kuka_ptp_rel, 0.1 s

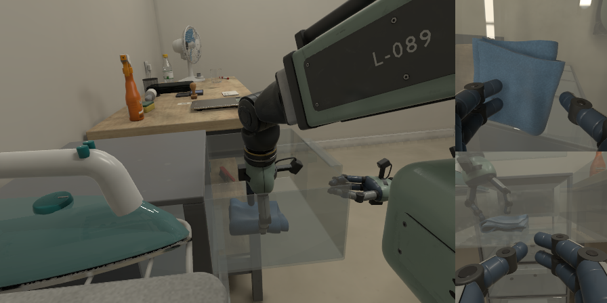R joints -5 51 277 97 -90 -39, 589 117 729, 0 99 10, 100 0 0, 7, tips 0 -12 145, 12 11 147, -12 11 147. L joints 25 70 11 7 -57 -28, 478 339 757, 25 0 -97, -97 0 -25, 62, tips 0 40 146, 12 -39 146, -12 -39 147. Torso joints 634. Camera -23 417 1092, 94 -4 -35, -7 -99 -8

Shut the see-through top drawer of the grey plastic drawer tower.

R: GRIP(6.9)
L: PTP_REL {A1 -0.33, A2 1.89, A3 0.1, A4 -0.36, A5 -2.60, A6 0.65}
L: GRIP(62.4)
